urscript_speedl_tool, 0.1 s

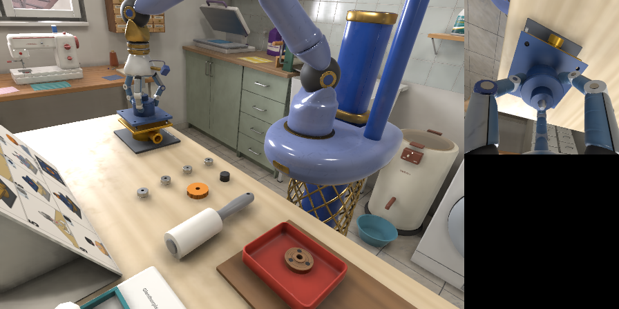R -255 293 832, 0 100 0, -83 0 -56, 57, tips 0 -36 146, 33 19 146, -31 18 146. Base. Camera 410, 3 48 88, 100 -6 0

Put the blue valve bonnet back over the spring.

speedl(in_tool([-0.001, 0.002, 0.010, 0.00, 0.00, 0.00]), a=5)
rq_move(178)
set_thumb([0.000, 0.000, 0.000])
set_index([0.000, 0.000, 0.000])
set_middle([0.000, 0.000, 0.000])
set_base([0.000, 0.000, 0.00])
